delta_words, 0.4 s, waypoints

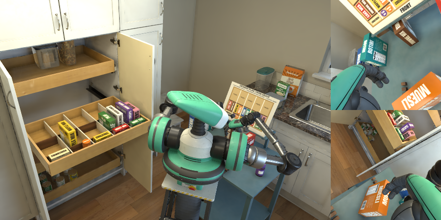R 477 1012 1432, 10 98 19, -89 1 46, 61, tips 15 9 124, 23 85 126, 6 85 126, -10 40 66, -21 39 59. L 391 1076 1623, -24 97 -4, -33 -12 -94, 67, tips 15 -6 124, 23 -88 126, 6 -88 125, -10 -40 66, -21 -40 59. Base. Camera 2153, 2 50 86, 100 -4 0

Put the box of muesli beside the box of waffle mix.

R left 1 close 1t500500500i500500500m500500500r500500500l501500499 L right 3 down 120 away 2 tipaway 0 close 1t500500500i500500500m500499500r500500500l500500500
